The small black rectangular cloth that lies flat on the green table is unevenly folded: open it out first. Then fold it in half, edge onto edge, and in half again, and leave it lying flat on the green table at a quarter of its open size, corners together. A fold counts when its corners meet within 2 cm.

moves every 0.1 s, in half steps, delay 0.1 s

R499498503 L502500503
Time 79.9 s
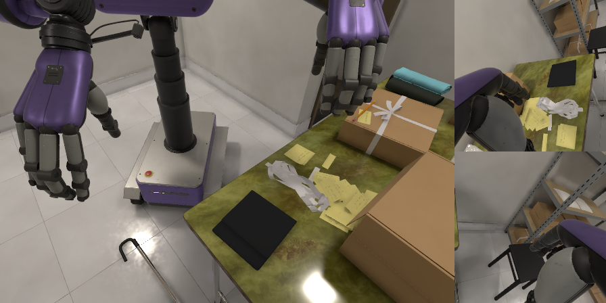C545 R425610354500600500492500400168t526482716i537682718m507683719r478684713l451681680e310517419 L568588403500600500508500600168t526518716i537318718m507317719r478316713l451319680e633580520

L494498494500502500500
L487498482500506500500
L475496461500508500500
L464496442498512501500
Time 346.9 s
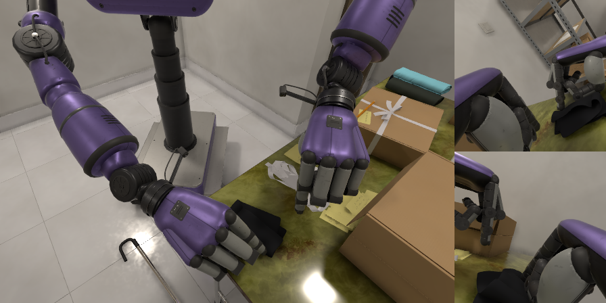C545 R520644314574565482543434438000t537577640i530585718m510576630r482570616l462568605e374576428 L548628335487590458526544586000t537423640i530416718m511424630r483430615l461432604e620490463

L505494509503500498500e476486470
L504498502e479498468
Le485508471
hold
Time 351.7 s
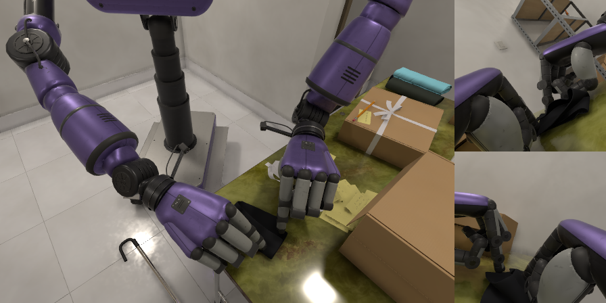C545 R520643317574565481543434438000t536577641i530586718m510576630r482570616l462568605e369579428 L538642329482573434519569570000t537423640i530415718m511424630r483430615l461432604e609511441

Ri502487495 L507502508
Ri502488495 L507504508
Ri502488495 L504502507i501503499
Rt500501499i502489495 Li501504499
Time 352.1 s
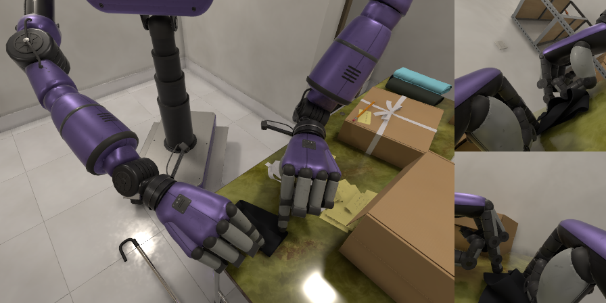C545 R521643317574565481543434438000t537577641i531580716m510576630r482570616l462568605e369579428 L539642331482573434519569570000t537423640i530414719m511424630r483430615l461432604e610510441

Ri502489495
Ri502489495
Ri502489495 Li500503499
Ri502489495
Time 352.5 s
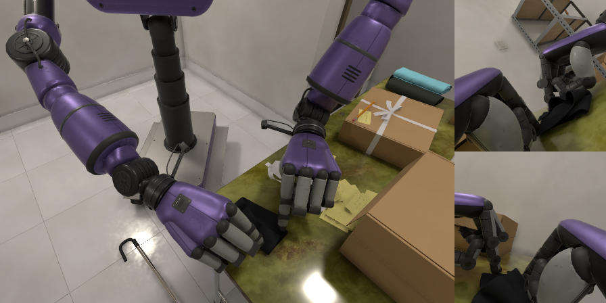C545 R521643317574565481543434438000t537577640i532576715m510576630r482570616l462568605e369579428 L539642331482573434519569570000t537423640i530416718m511424630r483430615l461432604e610510442

hold
Ri502489495
Ri502490496 L504500502
L505492501
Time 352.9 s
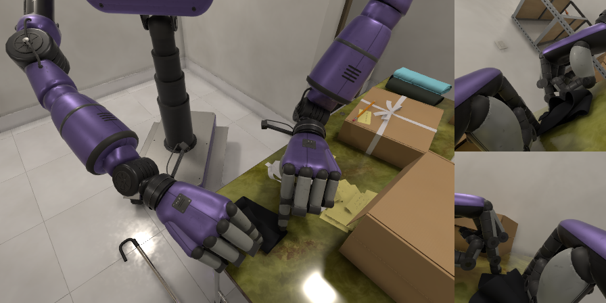C545 R521642317574565482543434438000t537577640i532573714m510576630r482570616l462568605e369579428 L539642331482573434519569570000t537423640i530416718m511424630r483430615l461432604e610510442

Ri501492496 L508482502
Ri500492496 L510470501502500499500
Ri501493496 L513462502508500498500i500499500
Ri501494497 L518460503518502494500e508452525
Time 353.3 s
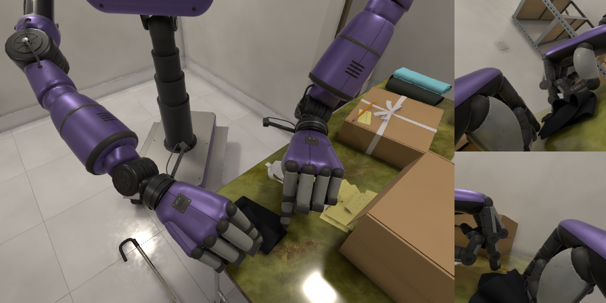C545 R521642317574565482543434438000t537577640i532574714m510576630r482570616l462568605e369579427 L541639331482573434519568571000t537423640i530418717m511424630r483430615l461432604e612508445

L521460504525504492500i500498501e516450539
Ri500494498 L522462506528504493500e513452539
Ri501495498 L523460507525504492500e508456533
Ri501494497 L521464513521502492500e503464524
